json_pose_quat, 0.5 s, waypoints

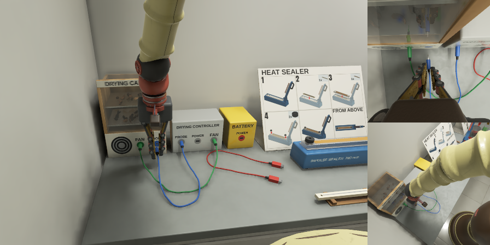R 621 195 64, 16 1 -99, 1 -100 0, 10. Base. Camera -5 203 461, 89 -13 -44, -14 -99 0
{"arm": {"position": [0.621, 0.195, 0.064], "rotation": [0.002, -0.997, -0.004, -0.079], "gripper": 0.010}, "base": [0.000, 0.000, 0.000]}

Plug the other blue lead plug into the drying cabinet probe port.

{"arm": {"position": [0.633, 0.194, 0.063], "rotation": [0.002, -0.997, -0.001, -0.080], "gripper": 0.000}}
